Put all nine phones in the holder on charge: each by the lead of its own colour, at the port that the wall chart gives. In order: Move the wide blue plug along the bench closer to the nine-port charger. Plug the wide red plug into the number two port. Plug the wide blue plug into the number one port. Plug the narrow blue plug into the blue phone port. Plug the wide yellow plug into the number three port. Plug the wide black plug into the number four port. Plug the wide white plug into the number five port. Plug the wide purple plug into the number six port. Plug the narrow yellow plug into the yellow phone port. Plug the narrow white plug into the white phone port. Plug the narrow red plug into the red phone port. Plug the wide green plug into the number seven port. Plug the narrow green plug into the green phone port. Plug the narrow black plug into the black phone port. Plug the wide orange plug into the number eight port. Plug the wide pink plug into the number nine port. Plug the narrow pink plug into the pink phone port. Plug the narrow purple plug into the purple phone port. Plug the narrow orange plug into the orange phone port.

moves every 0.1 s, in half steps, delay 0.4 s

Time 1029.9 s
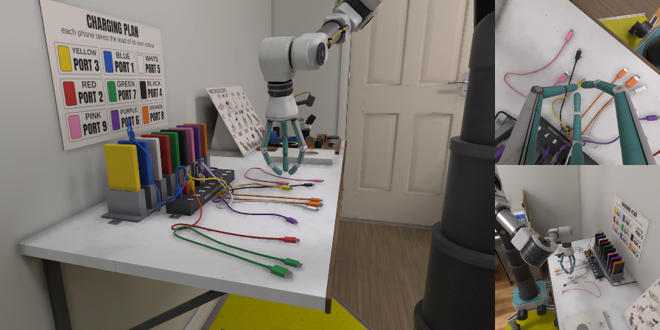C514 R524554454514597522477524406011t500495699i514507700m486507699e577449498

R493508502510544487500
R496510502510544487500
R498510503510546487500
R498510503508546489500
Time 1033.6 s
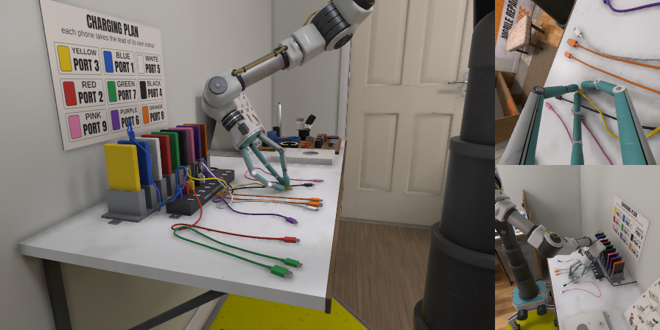C514 R523563452562574474432567529010t500496699i514507700m486507699e559463480

hold
hold
hold
hold
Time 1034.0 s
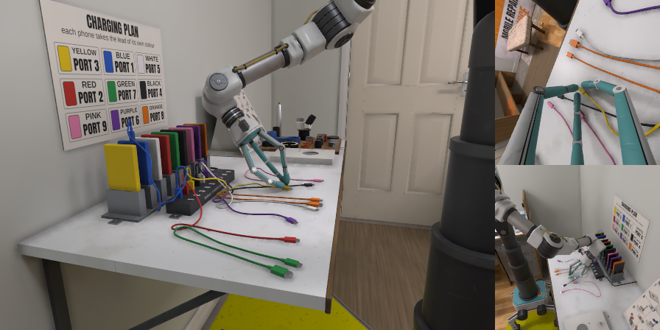C514 R523561453562574474432567529010t500496699i514507700m486507699e559462481

Ri504503500m497503500
hold
Ri503502500m497502500
hold
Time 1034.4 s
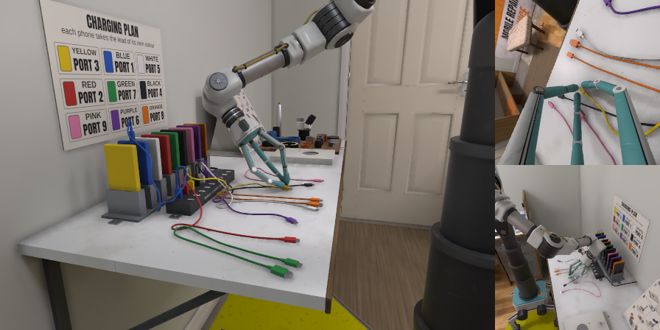C514 R523561453562574474432567529010t500496699i514507700m486507699e559462481

hold
hold
hold
hold
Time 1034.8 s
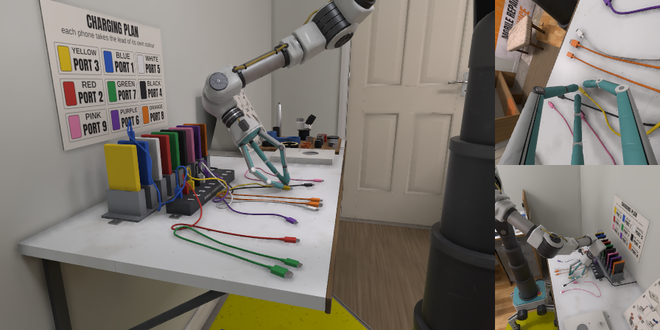C514 R523561453562574474432567529016t500496699i517510700m483510699e559462481

hold
R504502505502502507500
R506504509504502511500
R508504516506500515500
R506506515505500516500
R504506511
R503508502502500507500
R501508498
R501506496
